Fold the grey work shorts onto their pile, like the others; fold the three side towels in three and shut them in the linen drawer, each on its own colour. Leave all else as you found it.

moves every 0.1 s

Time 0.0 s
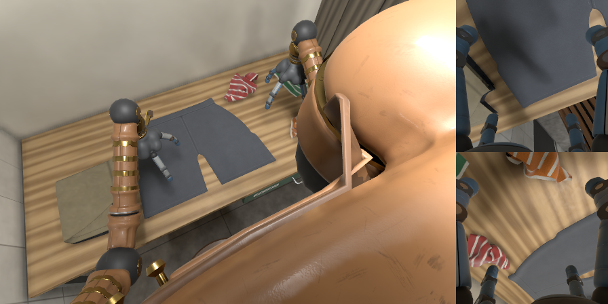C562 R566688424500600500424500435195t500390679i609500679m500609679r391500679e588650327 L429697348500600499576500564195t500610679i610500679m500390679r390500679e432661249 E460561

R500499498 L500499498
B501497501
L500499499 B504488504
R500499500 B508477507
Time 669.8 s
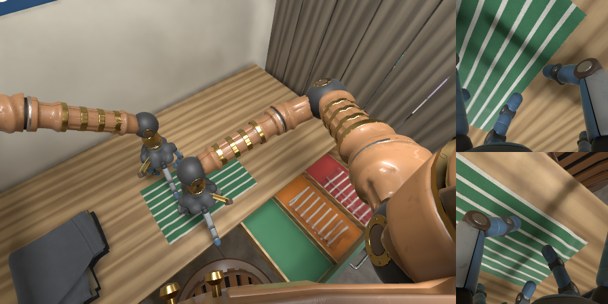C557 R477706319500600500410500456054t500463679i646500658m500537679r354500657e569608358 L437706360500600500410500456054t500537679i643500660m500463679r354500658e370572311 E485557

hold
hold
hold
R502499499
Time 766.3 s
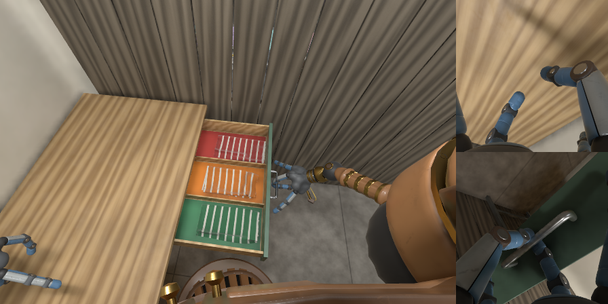C557 R560752362430571510430429510000t500491678i629500670m500505675r372500671e639636280 L348685268502599514463514408044t500532679i646500657m500468679r354500657e337530199 E485557

R491496501i492500504
R487496501i492500504m500477482r497500498
R483496502i493500504
R481496502i495500503
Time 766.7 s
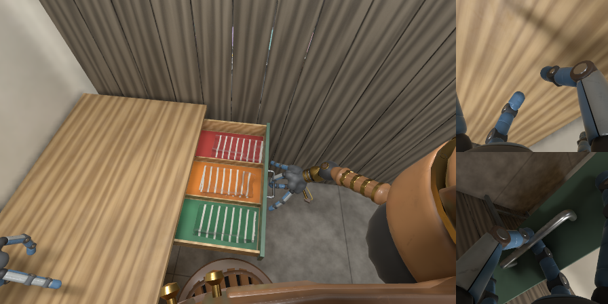C557 R555752363430570510430429510000t500491678i620500675m500504675r376500674e638637282 L348685269502599514463514408044t500532679i646500657m500468679r354500657e336531199 E485557

R479496502i496500502
R478496503500500499500
R476496503
R476496503
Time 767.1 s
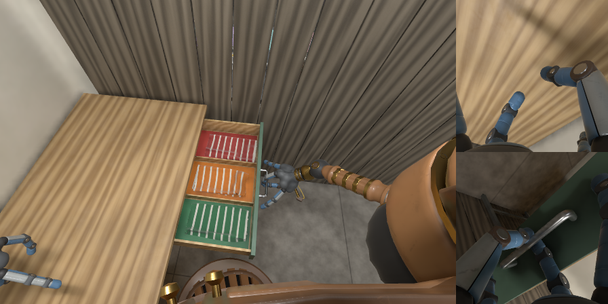C557 R546752364430571510430430510000t500491678i616500677m500504675r375500674e636638286 L348685269502599514463514408044t500532679i646500657m500468679r354500657e337531199 E485557

R475496503
R475496504
R475496504
R475496504
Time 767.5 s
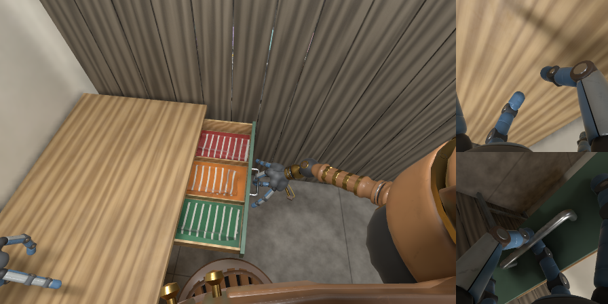C557 R536752365430571509430430510000t500491678i616500677m500504675r375500674e632639291 L348685268502599514463514408044t500532679i646500657m500468679r354500657e337531199 E485557

R474497504
R474497504
R475496504
R475496504
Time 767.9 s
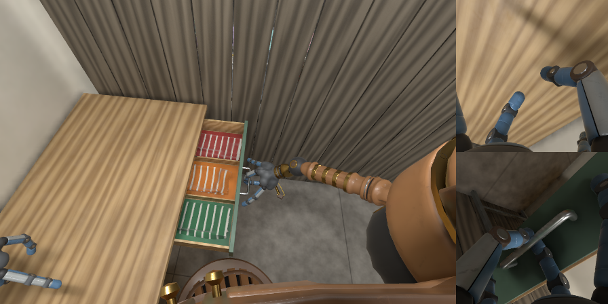C557 R525752367430571509430430510000t500491678i616500677m500504675r375500674e628641296 L348685268502599514463514408044t500532679i646500657m500468679r354500657e337531199 E485557

R475497504t500504498i529500482m500499500r480500485
R475496504t500512492i523500487m500488492r483500488
R476497504t500520486i508500495m500477483r491500494
R475498504t500522485i493500505m500477482r504500503
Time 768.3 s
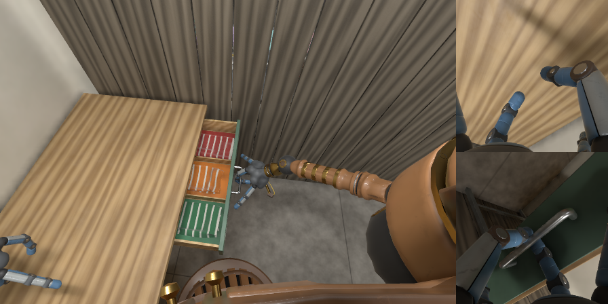C557 R514752369430571509430430510000t500489679i636500665m500503674r360500663e623642302 L348685268502599514463514408044t500532679i646500657m500468679r354500657e337531199 E485557

R475497504i492500505r508500506
R475497503i492500505r507500505
R475497503i492500505r504500502
R475497504i492500505
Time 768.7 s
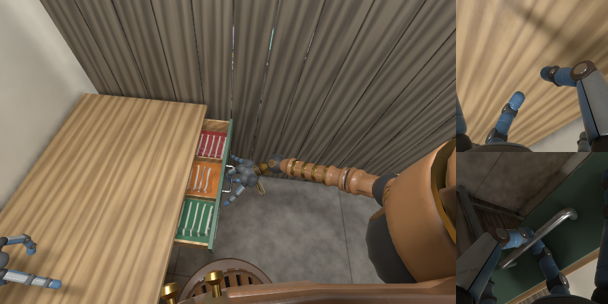C557 R503752370430571509430430510000t500489678i626500672m500502674r372500672e617644307 L348685268502599514463514408044t500532679i646500657m500468679r354500657e337531199 E485557

R476497504i494500503r499500499
R477497503
R478497503i498500501
R478497504i497500501
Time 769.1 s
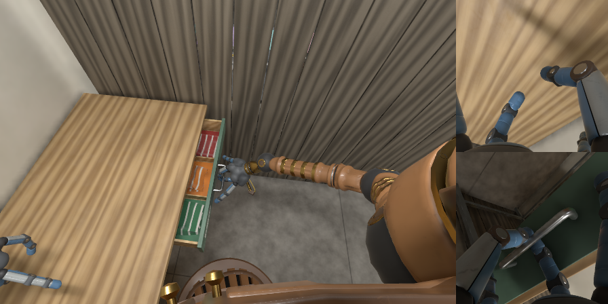C557 R493752372430571509430430510000t500489678i620500676m500502674r376500674e611645312 L348685268502599514463514408044t500532679i646500657m500468679r354500657e337531199 E485557

R480497503
R482497503i497500501
R485497503
R487498502
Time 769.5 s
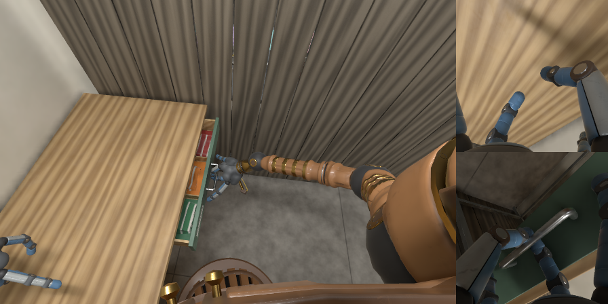C557 R484752373430571509430430510000t500489678i616500677m500502674r376500674e605646315 L348685268502599514463514408044t500532679i646500657m500468679r354500657e337530199 E485557

R489497502
R491497502
R494498501
R496497501
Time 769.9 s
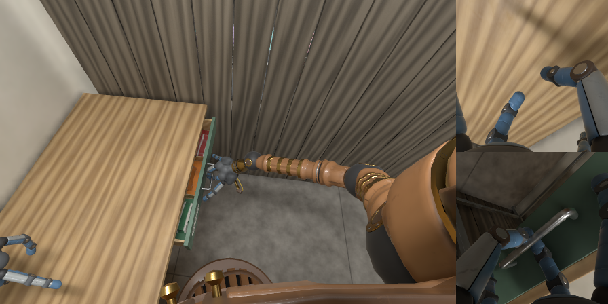C557 R480752374430571510430430510000t500490678i616500677m500502674r376500674e602647316 L348685268502599514463514408044t500532679i646500657m500468679r354500657e337530199 E485557

hold
hold
hold
R500498501
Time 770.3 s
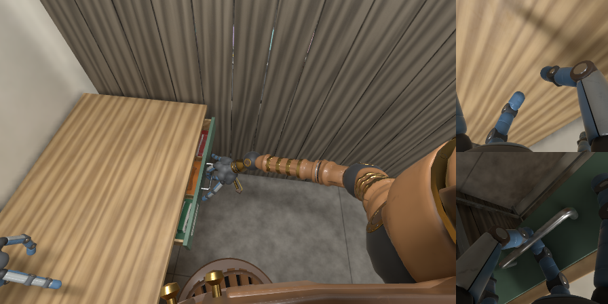C557 R479752374430571510430430510000t500489679i616500677m500502674r376500674e601647317 L348685268502599514463514408044t500532679i646500657m500468679r354500657e337530199 E485557

R498498501
R496497501
R495497501
R495498501
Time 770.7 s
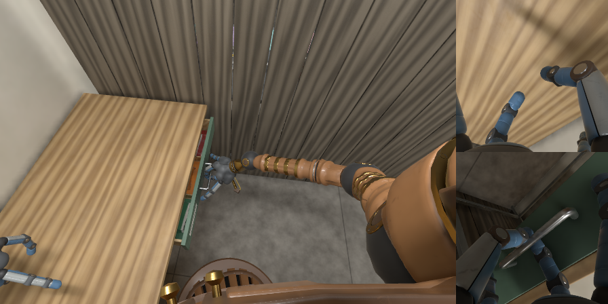C557 R477752374430571510430430510000t500489678i616500677m500502674r376500674e600647317 L348685268502599514463514408044t500532679i646500657m500468679r354500657e337530199 E485557

R496497501
R496497501
R495497501
R494497501
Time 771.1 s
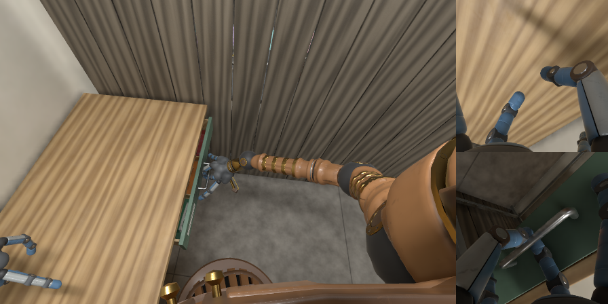C557 R475752374430571510430430510000t500489679i616500677m500502674r376500674e598648318 L348685268502599514463514408044t500532679i646500657m500468679r354500657e337530199 E485557

R495497501
R495497500
R495497500
R495497500
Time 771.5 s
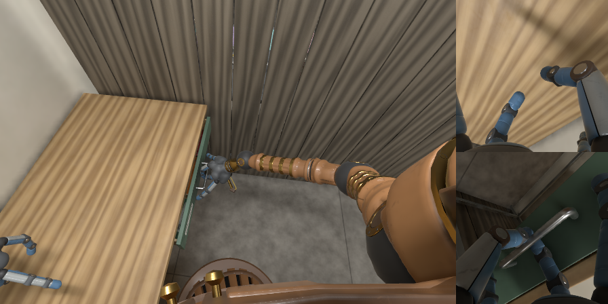C557 R472752375430571510430430510000t500489679i616500677m500502674r376500674e596648319 L348685268502599514463514408044t500532679i646500657m500468679r354500657e337530198 E485557

R495498500
R495498501
R495497501
R496497501
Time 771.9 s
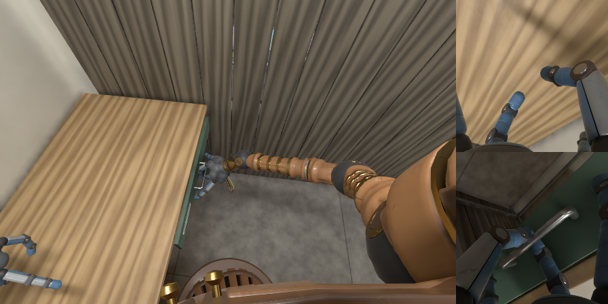C557 R470752375430571510430430510000t500489679i616500677m500502674r376500674e594648320 L348685268502599514463514408044t500532679i646500657m500468679r354500657e337530199 E485557

R496498501
R495498501
R495497501i499500500
R496497500
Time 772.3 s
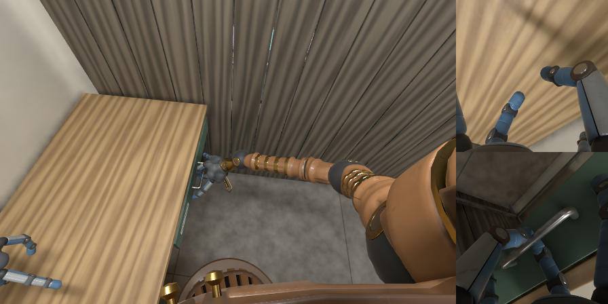C557 R467752375430571510430430510000t500489679i615500677m500502674r376500674e592649320 L348685268502599514463514408044t500532679i646500657m500468679r354500657e337531199 E485557

R502499499
hold
hold
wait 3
R501499500
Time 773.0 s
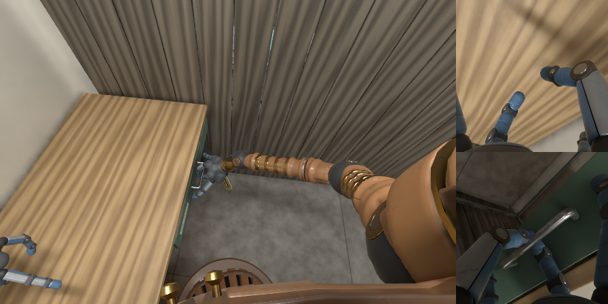C557 R468752375430571510430430510000t500490678i615500677m500502674r376500674e592649320 L348685268502599514463514408044t500532679i646500657m500468679r354500657e337530199 E485557

R500499500
R499498499
R499498499
R499498500
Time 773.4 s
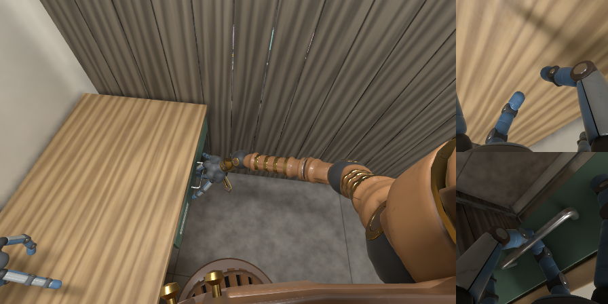C557 R467752376430571510430430510000t500490678i615500677m500502674r376500674e592649320 L348685268502599514463514408044t500532679i646500657m500468679r354500657e337531199 E485557

R498498500
R498498500
R498498500
R501499499
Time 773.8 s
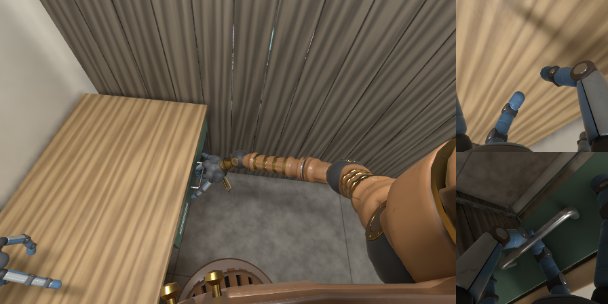C557 R466753376430571510430430510000t500490678i615500677m500502674r376500674e591649321 L348685268502599514463514408044t500532679i646500657m500468679r354500657e337530199 E485557

hold
hold
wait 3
Rt500516489i506500498m500486489r490500494
R502498499t500502496i515500492m500503499r484500489
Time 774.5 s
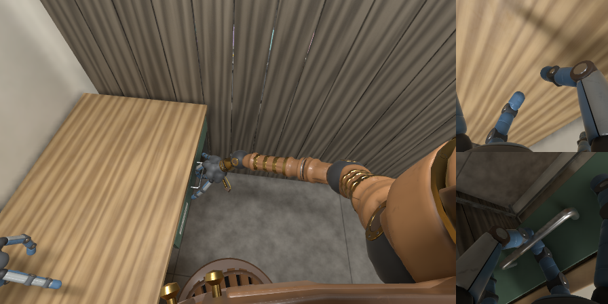C557 R466753376430571510430430510000t500490678i617500676m500502674r375500674e591649320 L348685268502599514463514408044t500532679i646500657m500468679r354500657e337530199 E485557

Rt500490500i521500488m500518504r485500489
Rt500488501m500520505r484500487
Rt500489502i515500489
Rt500495501i511500491m500512504r490500491
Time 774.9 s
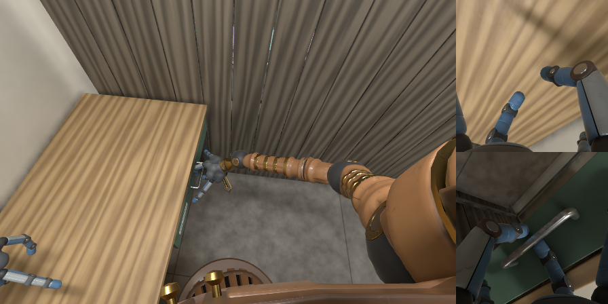C557 R467752376430571510430430510018t500478679i638500664m500516676r359500662e592649320 L348685268502599514463514408044t500532679i646500657m500468679r354500657e337531199 E485557

Rm500510504r495500496
Rm499509504r495500496
R501499499m499509504r497500497
R502499499m499509503r499500499
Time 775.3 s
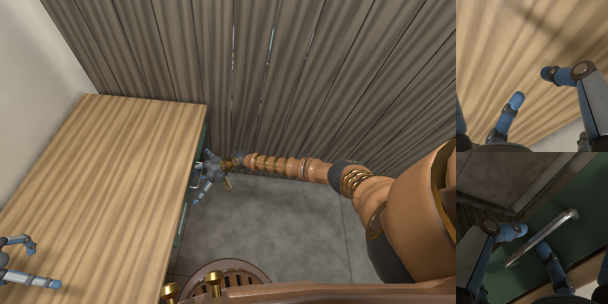C557 R467752376430571510430430510025t500477679i646500658m500522678r355500658e592649320 L348685268502599514463514408044t500532679i646500657m500468679r354500657e337531199 E485557

R503499499
R504498498r497500497
R505498498r498500498
R505499499
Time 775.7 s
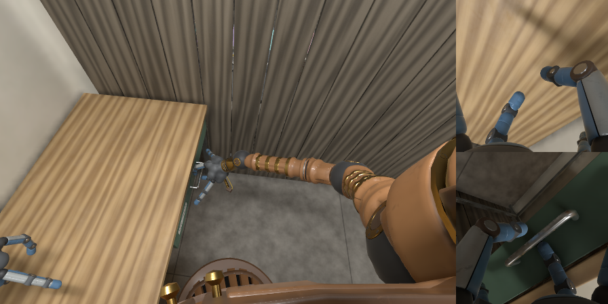C557 R469752375430571510430430510032t500477679i646500658m499528680r356500659e593649320 L348685268502599514463514408044t500532679i646500657m500468679r354500657e337531199 E485557

Rm500497499r497500497
Rm501495499
hold
R502499499
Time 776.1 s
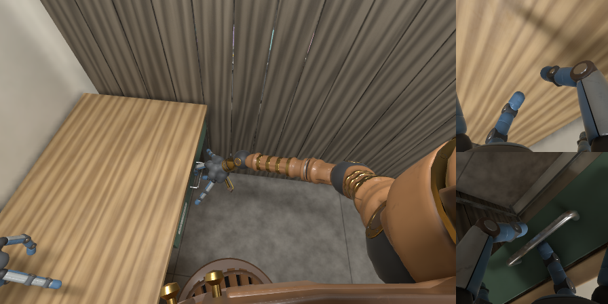C557 R469752375430571510430430510028t500477679i646500658m500525680r356500660e594649320 L348685268502599514463514408044t500532679i646500657m500468679r354500657e337531199 E485557

hold
hold
hold
R500500500
R499500500
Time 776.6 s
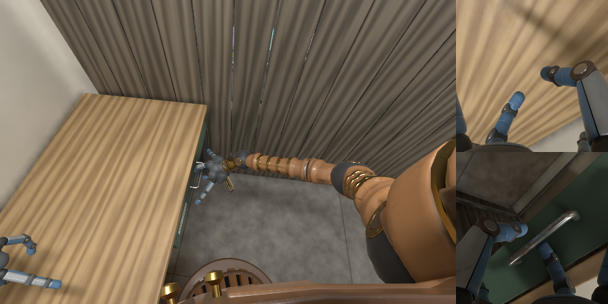C557 R469752375430571510430430510028t500477679i646500658m500524679r356500660e594649320 L348685268502599514463514408044t500532679i646500657m500468679r354500657e337531199 E485557

hold
R499499499
R499499499
R499499500
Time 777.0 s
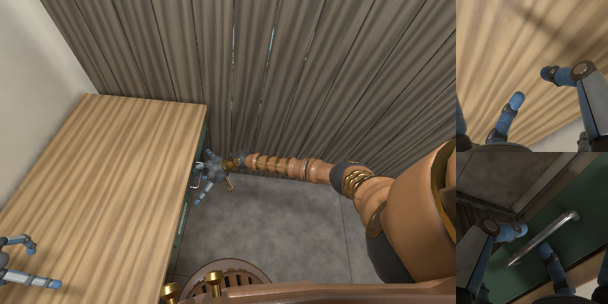C557 R469752375430571510430430510028t500477679i646500658m500524679r356500660e593649320 L348685268502599514463514408044t500532679i646500657m500468679r354500657e337531199 E485557

R499499500
R498499499
hold
R499500499
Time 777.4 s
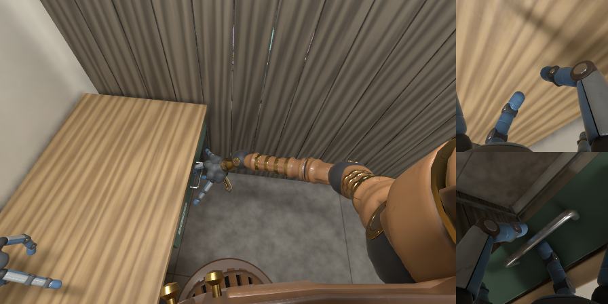C557 R468752375430571510430430510027t500477679i646500658m500523679r356500660e592649320 L348685268502599514463514408044t500532679i646500657m500468679r354500657e337531199 E485557

R498500499
R497500499
R497500500m500501500
R497500500m499503501
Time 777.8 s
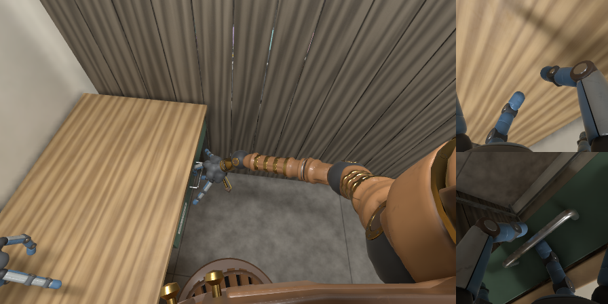C557 R467752376430571510430429510024t500477679i646500658m501520678r356500660e591649320 L348685268502599514463514408044t500532679i646500657m500468679r354500657e337531199 E485557

R496500500
R495500500m499506502
R501499499500500500500m499508503
R502500499m499510504
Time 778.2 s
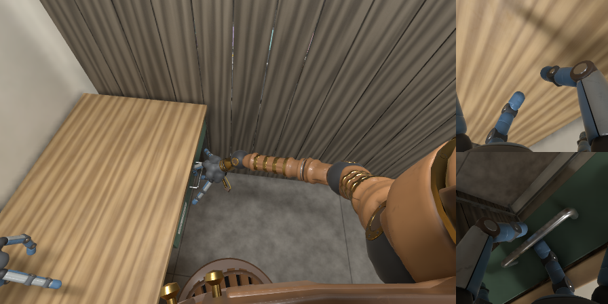C557 R466752376430570510430429510022t500477679i646500658m500519677r356500660e591650320 L348685268502599514463514408044t500532679i646500657m500468679r354500657e337531199 E485557

Rm499510504
hold
Rm499510503
Rm499510504
hold
R503498498500500499500m499510504
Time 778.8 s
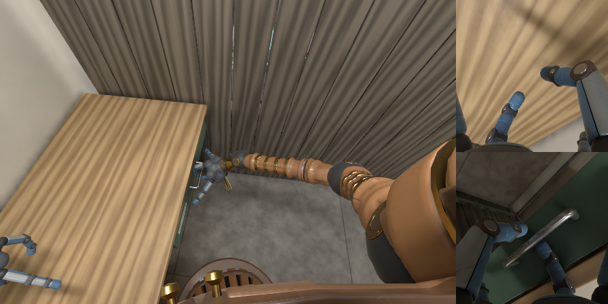C557 R467752376430570510430429510026t500477679i646500658m500522678r356500660e592650319 L348685268502599514463514408044t500532679i646500657m500468679r354500657e337531199 E485557

R509495497m499510504
R516488497
R522481497m501499500
R523477497500500499500m501494498
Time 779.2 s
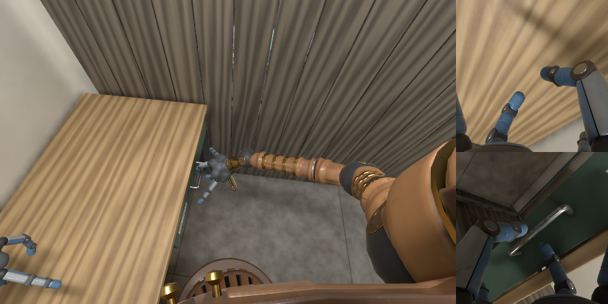C557 R475746374431571510429430510033t500477679i646500658m500529681r356500660e600647318 L348685268502599514463514408044t500532679i646500657m500468679r354500657e337530199 E485557

R521477496499500498500m501493497
R515484496499499498500
R506493498
hold
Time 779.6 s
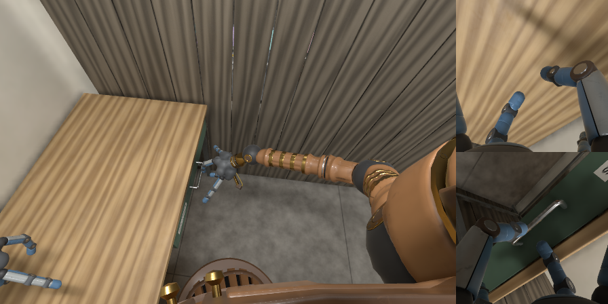C557 R479741373432573510428432510027t500477679i646500657m500524679r356500660e607643318 L348685268502599514463514408044t500532679i646500657m500468679r354500657e337531199 E485557

hold
R507495498500500499500t500499500m500501500
R514490497500500498500t500493500m500507500
R522484496500500497500t500488500m500512500e519487500
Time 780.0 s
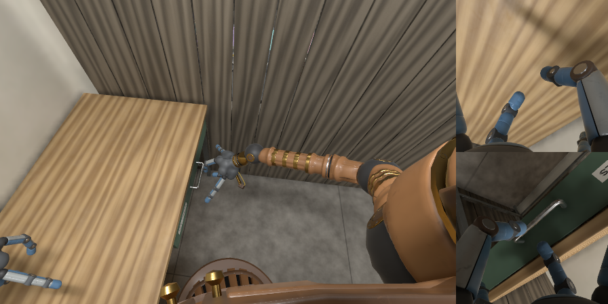C557 R483738373434574510426433510035t500472679i646500657m500527679r356500660e610642317 L348685268502599514463514408044t500532679i646500657m500468679r354500657e337531199 E485557

R527480495499500496500t500486500m500515500e523483501
R527476495499500496500e523482500
R524475495499500496500m500506500
R522473495499500495500
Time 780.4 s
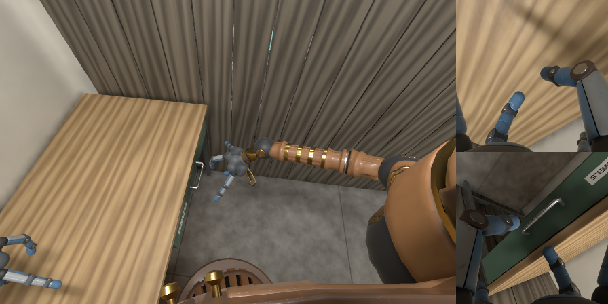C557 R495728371439579510422438511059t500461679i646500657m500539679r356500660e620635316 L348685268502599514463514408044t500532679i646500657m500468679r354500657e337531199 E485557

R521472494499499495500
R519470494499499495500
R517468494498500494500
R515467493498500493500
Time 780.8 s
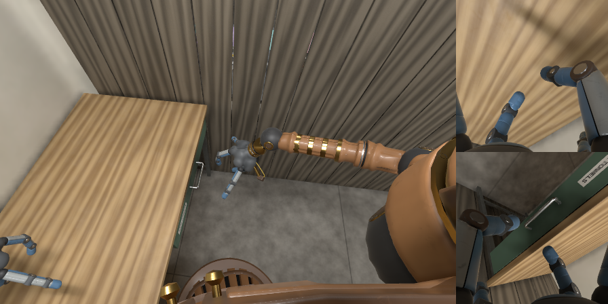C557 R503714368447584508417446513060t500460679i646500657m500540679r356500660e629626316 L348685268502599514463514408044t500532679i646500657m500468679r354500657e337531199 E485557

R513467493499499493500
R511467493499499493500
R510469493498500493500
R507474494498500495500
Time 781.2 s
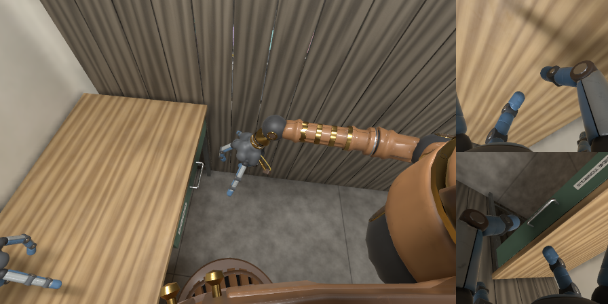C557 R508701365456589507412455513060t500460679i646500657m500540679r356500660e633617320 L348685268502599514463514408044t500532679i646500657m500468679r354500657e337531199 E485557

R503481494499499496500
R502490497
R501497498
hold
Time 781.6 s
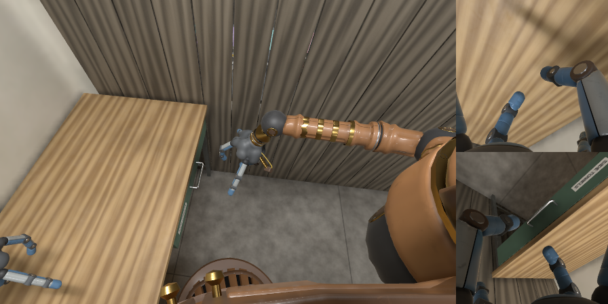C557 R508697364458591506410458513060t500460679i646500657m500540679r356500660e633614322 L348685268502599514463514408044t500532679i646500657m500468679r354500657e337531199 E485557

hold
hold
hold
hold
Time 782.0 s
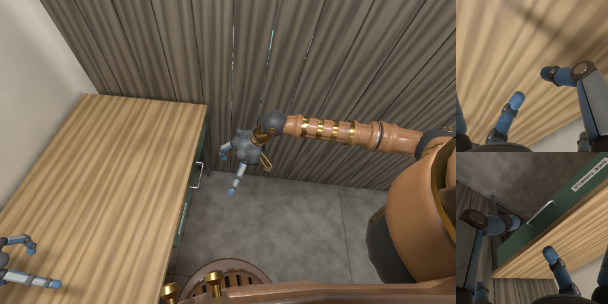C557 R508697364458591506410458513060t500460679i646500657m500540679r356500660e633614322 L348685268502599514463514408044t500532679i646500657m500468679r354500657e337531199 E485557

hold
hold
hold
hold
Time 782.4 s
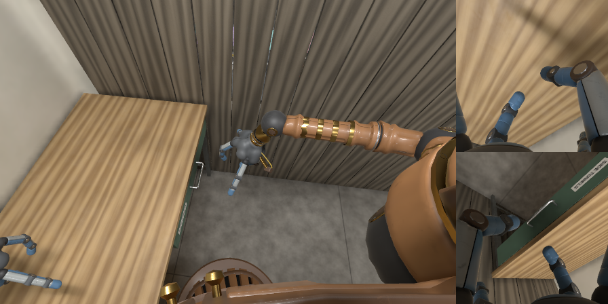C557 R508697364458591506410458513060t500460679i646500657m500540679r356500660e633614322 L348685268502599514463514408044t500532679i646500657m500468679r354500657e337531199 E485557

done
